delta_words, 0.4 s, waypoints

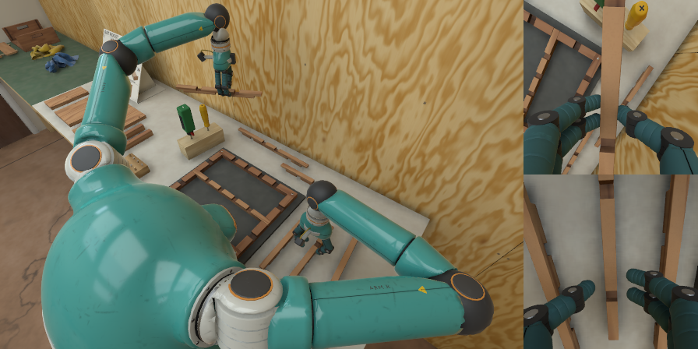R 123 728 389, 0 100 0, -77 0 64, 34, tips 0 -26 145, 12 25 147, -12 25 147. L -140 488 872, -1 100 5, 23 -4 97, 12, tips 0 13 145, 12 -16 146, -12 -16 146. Base. Camera 794, -2 73 68, 100 3 0

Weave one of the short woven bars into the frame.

R right 0 open 1t500500500i500500499m500501500 L left 21 down 2 near 43 ccw 18 close 11t500476487i500522490m500520491 B499500500
